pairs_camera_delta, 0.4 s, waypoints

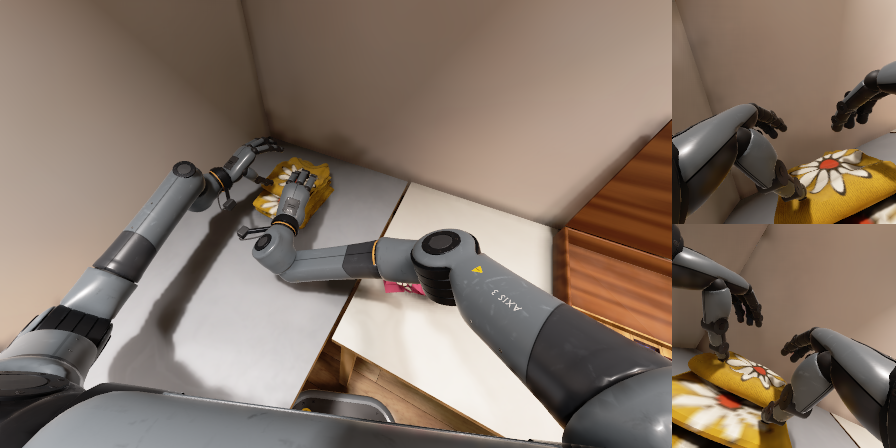R -108 -88 708, 6 -24 97, 30 -92 -25, 83, tips 17 -3 124, 28 96 125, 6 97 124, -17 97 121. L -182 -169 731, 61 -3 79, -28 93 25, 83, tips 16 3 124, 28 -96 125, 6 -96 124, -17 -97 121. Base. Camera 1372, 0 -63 -78

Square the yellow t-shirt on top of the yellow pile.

R: position x=+0 y=+2 z=+2 rotation rx=-2.5 ry=-0.9 rz=+0.7 grip=-6 thumb thumb_x=+0 thumb_y=+4 thumb_z=+0 index index_x=+0 index_y=-2 index_z=+0 middle middle_x=+0 middle_y=-2 middle_z=+0 ring ring_x=+0 ring_y=-3 ring_z=+0 | L: position x=-6 y=+12 z=-4 rotation rx=-4.0 ry=-1.6 rz=+1.3 grip=-4 thumb thumb_x=+0 thumb_y=-4 thumb_z=+1 index index_x=+0 index_y=+2 index_z=+0 middle middle_x=+0 middle_y=+2 middle_z=+0 ring ring_x=+0 ring_y=+4 ring_z=+0 | base forward=+0 left=+0 turn_left=+0.0
